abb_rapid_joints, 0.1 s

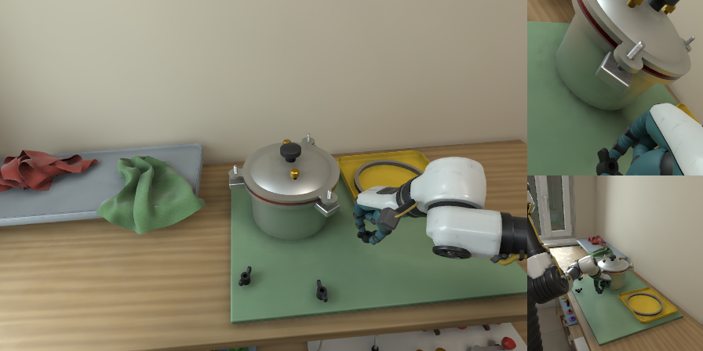R joints -28 32 109 1 -50 48, 308 -406 829, 0 0 -100, 90 -44 0, 5, tips 16 32 124, 16 60 125, 7 44 64, -9 41 57, -21 41 52. Torso joints 455. Base. Camera 233 46 1321, 46 -63 -62, -83 -56 -5
MoveAbsJ [-28.2,31.6,108.9,0.6,-50.0,48.3], vmax, fine, tool0;
g_MoveTo 4.5;
Set_thumb [15.6,32.3,123.7];
Set_index [16.2,59.8,124.9];
Set_middle [6.7,44.0,63.8];
Set_ring [-9.5,40.9,56.9];
Set_little [-21.3,40.6,51.9];
Set_torso [454.9];
Set_base [0.0,0.0,0.0];

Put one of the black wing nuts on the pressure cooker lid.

g_MoveTo 0.0;
Set_thumb [16.6,43.8,120.7];
Set_index [17.1,48.3,121.5];
Set_middle [6.7,45.0,63.2];
Set_ring [-10.0,41.4,56.4];
Set_little [-21.3,41.5,51.0];
Set_base [0.0,0.1,0.0];
